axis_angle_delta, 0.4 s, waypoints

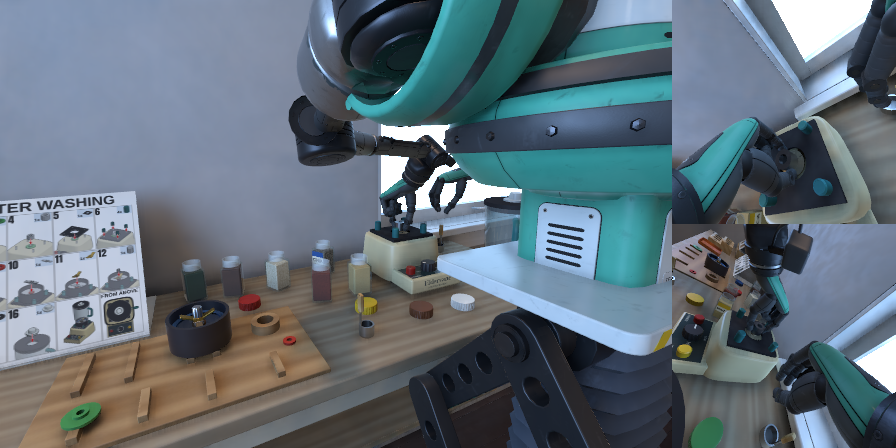R 540 -271 150, 12 24 -96, 42 87 26, 10, tips 15 35 124, 21 59 125, 4 60 125, -12 60 122, -27 62 109. L 522 -114 123, -1 0 -100, -97 -24 1, 14, tips 15 -27 124, 15 -67 125, 6 -45 63, -11 -42 56, -22 -42 51. Base. Camera -214 372 343, 90 -36 -24, -38 -92 -3

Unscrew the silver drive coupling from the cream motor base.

right position: 0.0 0.0 0.0; gripper: 1.0; thumb: 0.0 0.0 0.0; index: 0.0 0.0 0.0; middle: 0.0 0.0 0.0; ring: 0.0 0.0 0.0; little: 0.0 0.0 0.0
left position: 0.0 0.0 0.1; rotation: 0.00 -0.02 1.00 14.8; gripper: 0.0; thumb: 0.1 -0.9 -0.2; index: 0.1 0.9 -0.2; middle: 0.0 0.0 0.0; ring: 0.0 0.0 0.0; little: 0.1 0.0 0.1
